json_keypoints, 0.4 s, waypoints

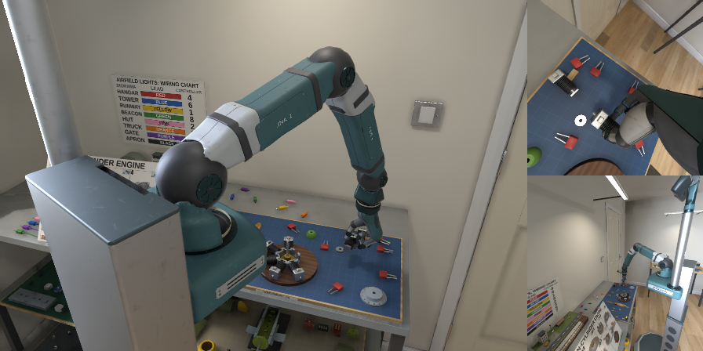R 580 -40 88, -14 58 -80, 19 -78 -60, 10, tips 15 29 124, 16 64 125, 7 45 63. Base. Camera -278 -458 794, 66 59 -47, 66 -75 -1
{"arm": {"points": [596.3, -109.7, 184.4, 577.3, -27.9, 97.3, 582.9, -51.1, 79.4], "thumb": [15.5, 29.3, 123.6], "index": [16.2, 63.6, 124.5], "middle": [6.6, 44.6, 63.0]}, "base": [0.0, 0.0, 0.000]}

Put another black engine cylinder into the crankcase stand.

{"arm": {"points": [517.1, -36.4, 184.5, 525.1, 43.3, 94.5, 523.5, 27.3, 82.5], "thumb": [17.1, 47.9, 117.9], "index": [18.2, 47.5, 119.1]}}
